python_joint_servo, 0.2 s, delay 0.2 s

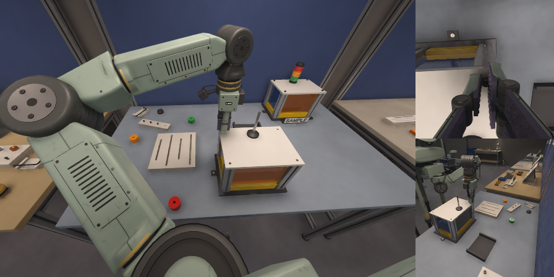R joints -38 117 69 111 57 98 -155, 579 -175 185, 0 0 -100, 96 -27 0, 7. Torso joints 618. Base. Camera 234 -22 500, 69 -19 -70, -27 -96 0
arm.servo_j([-0.667, 2.049, 1.199, 1.942, 0.987, 1.709, -2.704])
arm.gripper.move(0.007)
torso.move(0.618)
base.move(0.000, 0.000, 0.000)

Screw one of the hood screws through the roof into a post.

arm.servo_j([-0.591, 1.882, 1.104, 1.940, 1.091, 1.861, -1.827])
